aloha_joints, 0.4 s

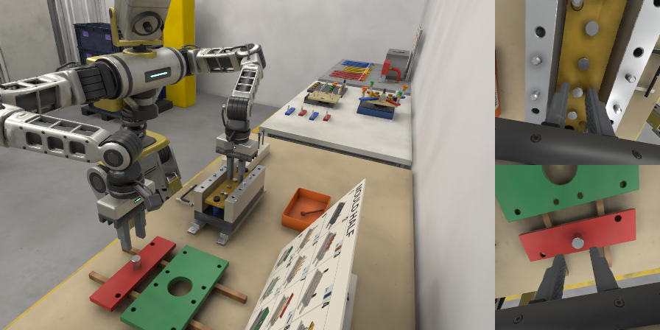R joints 104 79 -110 102 -89 83 20, 397 -418 962, 0 0 -100, 6 -100 0, 33. L joints 102 -3 -111 74 -72 73 163, 445 -67 960, 0 1 -100, -100 -3 0, 22. Torso joints 439. Base. Camera 832 -778 1436, -39 79 -47, 88 47 6
[1.781, -0.050, -1.946, 1.293, -1.250, 1.276, 2.853, 0.20, 1.820, 1.376, -1.928, 1.786, -1.551, 1.450, 0.341, 0.30, 0.439, 0.000, 0.000, 0.000]

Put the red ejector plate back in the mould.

[1.878, 0.062, -1.903, 1.425, -1.210, 1.328, 2.865, 0.20, 1.798, 1.372, -1.936, 1.782, -1.560, 1.422, 0.342, 0.30, 0.439, 0.000, 0.000, 0.000]
